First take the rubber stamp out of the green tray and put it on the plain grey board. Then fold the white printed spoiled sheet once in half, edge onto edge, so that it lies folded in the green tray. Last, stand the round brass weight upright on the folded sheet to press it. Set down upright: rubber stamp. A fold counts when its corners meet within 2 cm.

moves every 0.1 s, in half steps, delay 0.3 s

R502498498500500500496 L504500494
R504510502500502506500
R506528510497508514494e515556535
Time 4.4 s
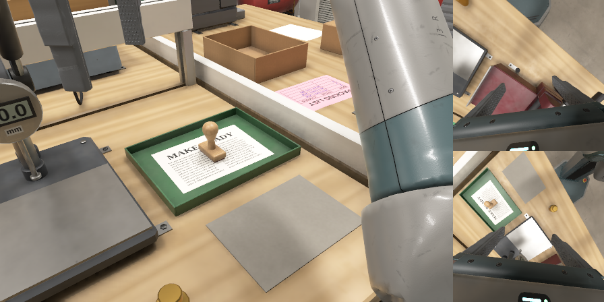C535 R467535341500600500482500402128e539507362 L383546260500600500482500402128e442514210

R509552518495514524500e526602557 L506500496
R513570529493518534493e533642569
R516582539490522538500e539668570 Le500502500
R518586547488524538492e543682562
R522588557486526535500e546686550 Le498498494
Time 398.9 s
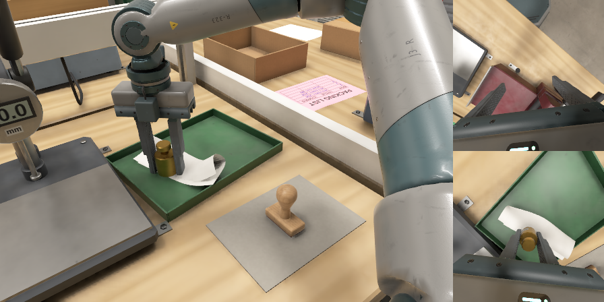C535 R469603380501600500599499483041e552520368 L383546261500600500482500402128e442514210

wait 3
R502490498
R502488498
R502484498
R502484498
R502482498
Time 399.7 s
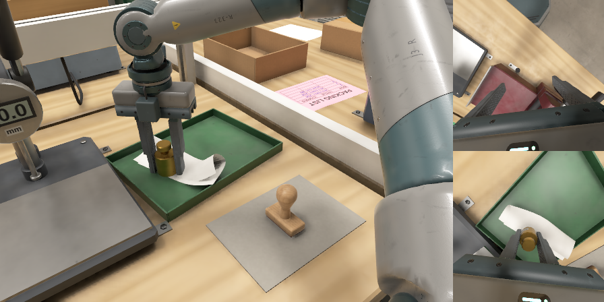C535 R469603380500600500599500483041e552519368 L383546261500600500482500402128e442514210

R502484496
R502484496
hold
R502490498
hold
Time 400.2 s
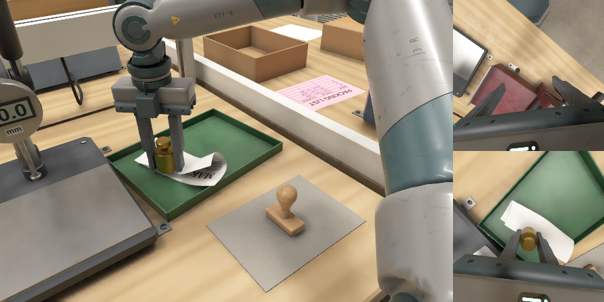C535 R469601380500600500598500483041e552519368 L383546261500600500482500402128e442514210

hold
hold
R498494498500502500500
R496494500
R494496502500504500500
R492496504500504502500
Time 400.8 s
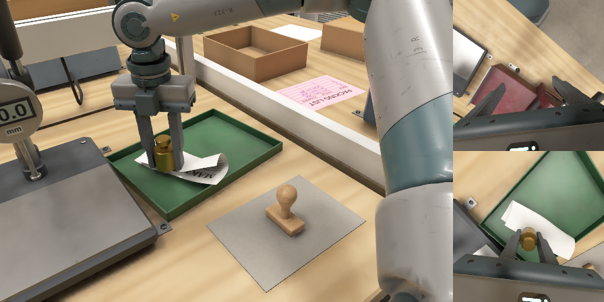C535 R469600380500600500599500483041e552518368 L383546261500600500482500402128e442514210

R492496504502506504500
R492498504502506508500
R494500502503508516500
R496502500505510522500
R498502498507508524500
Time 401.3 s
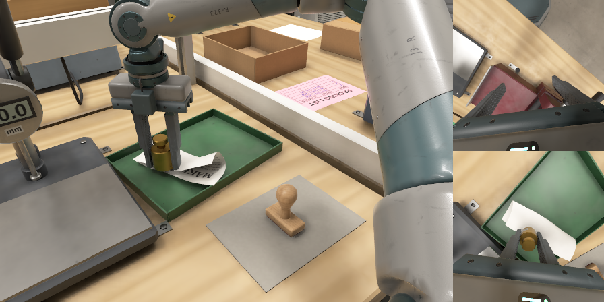C535 R467600381500600500598501480041e551518368 L383546261500600500482500402128e442514210

R500502496507508522500
R500500496505504516500e532520503
Le500506506
hold
hold
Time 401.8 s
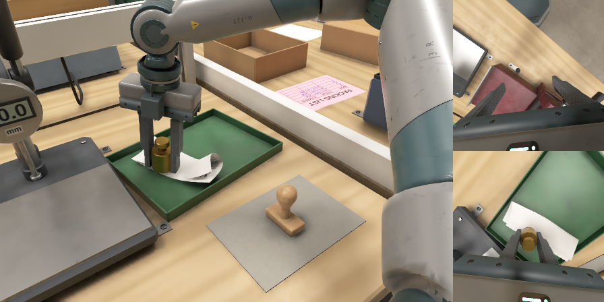C535 R466602381486599504596515475041e559521368 L383546261500600500482500402128e442514210

hold
hold
R502494498504502510500
R504492498505506520500
R504490500507512524500
R506492500507520522500
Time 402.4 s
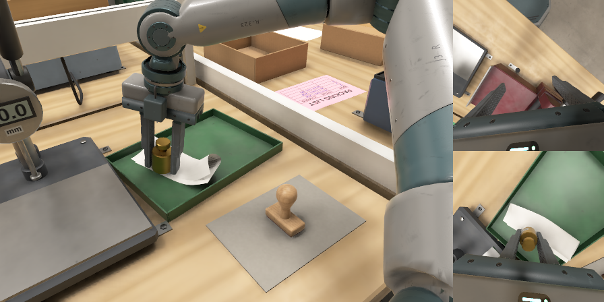C535 R466602381484599505595517475041e561523368 L383546261500600500482500402128e442514210

R506494504505530514500
R506496506504538506500
R506496508500544502500
R508498508500546498500
R508498508498546498500
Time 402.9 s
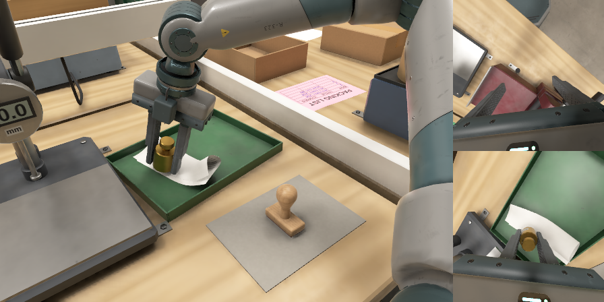C535 R467601382472596510590529467041e569521366 L383546260500600500482500402128e442514210

R508498506496544494500
R506500504492536490500
R504502504487524483500
R502504504483514479500
R502504502477508477500
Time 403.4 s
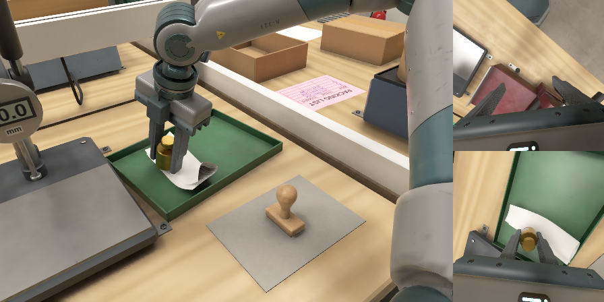C535 R468601384478596517576528442041e565516364 L383546260500600500482500402128e442514210

R502504500477504475500
R500502498477502477500
R500500496483500483500
hold
hold
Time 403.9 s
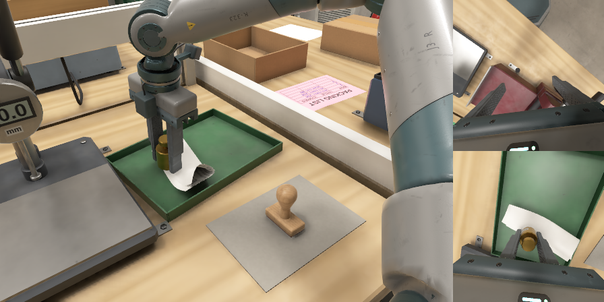C535 R468602385493599507572510431041e555516366 L383546261500600500482500402128e442514210

hold
hold
hold
R502498498500500500510
R502496498500500500507
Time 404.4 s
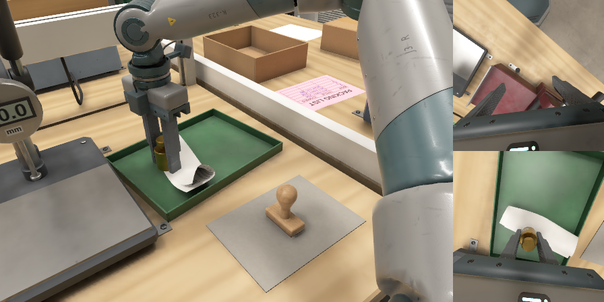C535 R468603385500600500572500431041e550517368 L383546261500600500482500402128e442514210

hold
hold
hold
hold
R502494498
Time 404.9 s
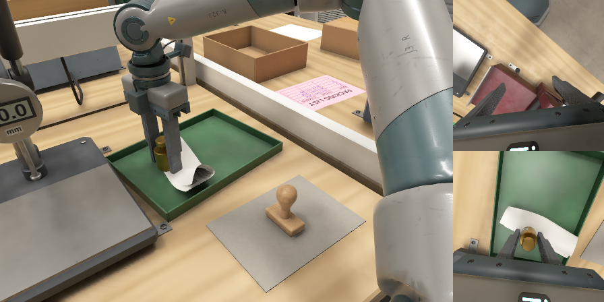C535 R468603385500600500572499431048e550517368 L383546260500600500482500402128e442514210

R502492498502500500500
R502488498
R502488498
R502490498
R502492498
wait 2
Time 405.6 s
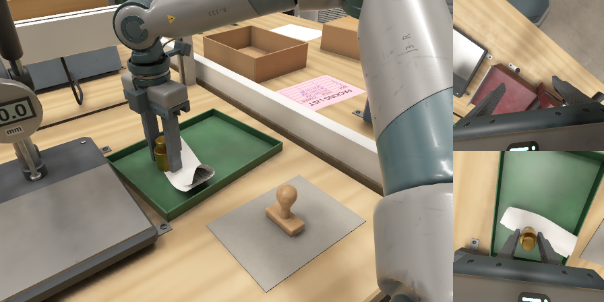C535 R468602385500600500572500431048e550517367 L383546261500600500482500402128e442514210

hold
R502488496
R502482496500500500477
R502480498
R502486498
hold
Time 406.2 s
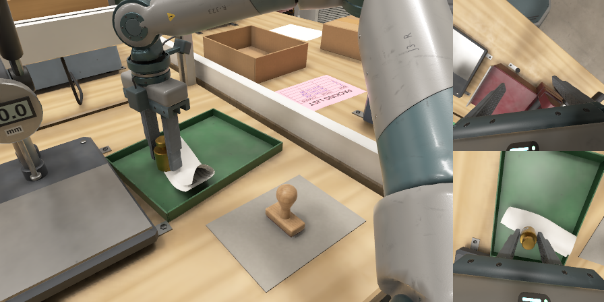C535 R468601385500600500572500431048e550516367 L383546261500600500482500402128e442514210

hold
R504492494
R506494494
R508494492
R510494492
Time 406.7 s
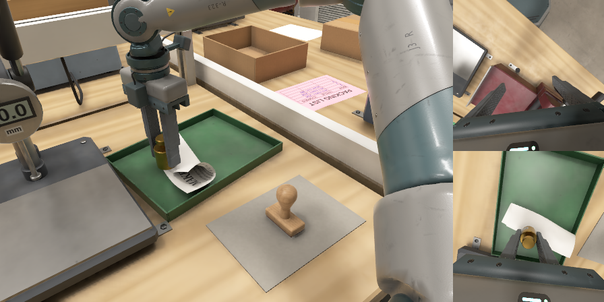C535 R468600385501600500572500431041e550515367 L383546261500600500482500402128e442514210

R510494492
R510494492
R506492492
hold
hold
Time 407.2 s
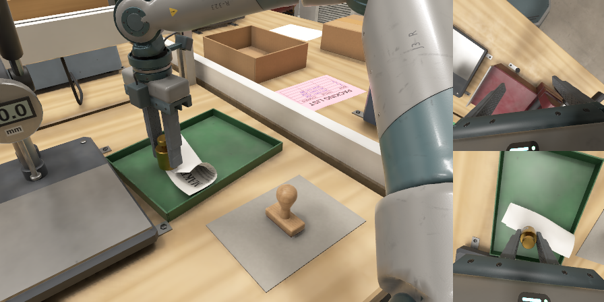C535 R469599384500600500572500431041e551515366 L383546261500600500482500402128e442514210

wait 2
R502494500
R500494502
R500496504
R498498504
R498500504
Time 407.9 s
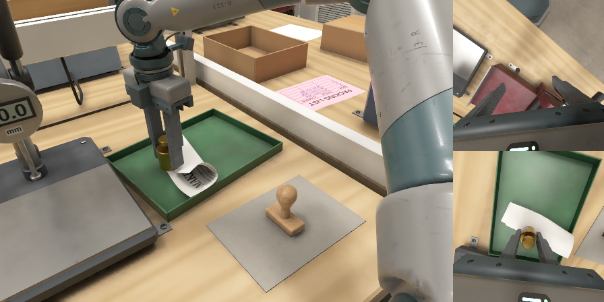C535 R470599383501600500572500431041e552515366 L383546261500600500482500402128e442514210

R500500504
R500500502
R502500500500500500510
R502498498500500500508
hold
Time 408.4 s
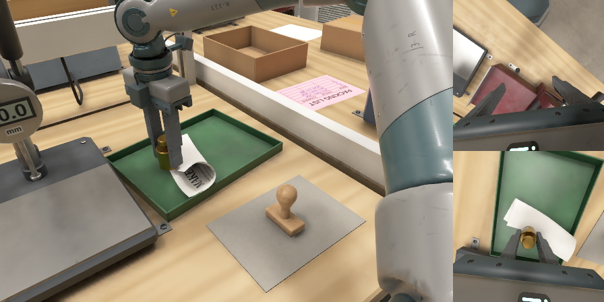C535 R469600385501600500572500431041e551516367 L383546261500600500482500402128e442514210

hold
hold
hold
hold
hold
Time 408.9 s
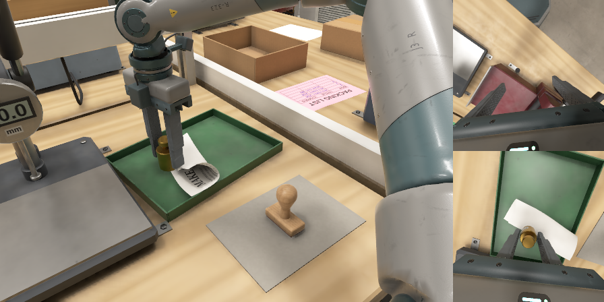C535 R469600385501600500572500431049e551516367 L383546260500600500482500402128e442514210

R502494498
R502490498500500500503
R502486498
R502484498
R502484496
R502484498
hold
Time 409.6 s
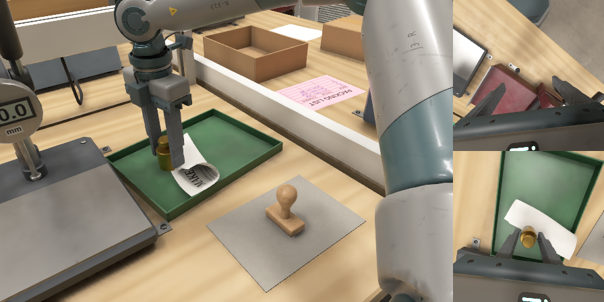C535 R469599385501600500572499431052e551516367 L383546261500600500482500402128e442514210

R500492498
hold
hold
hold
R502488496500500502519
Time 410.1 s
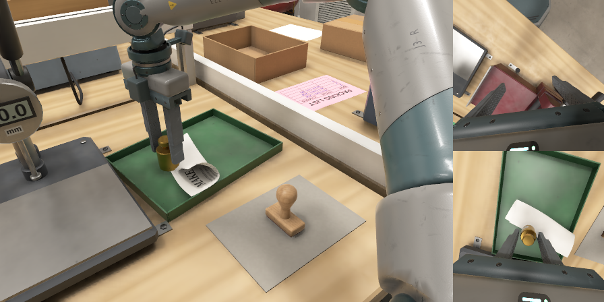C535 R469597385501600500572499431052e551515366 L383546260500600500482500402128e442514210

R504482496502498502527
R508476492504490504500
R512478491506480506500
R513488489506476506500
R513500489506478506500
R508512490e518522509
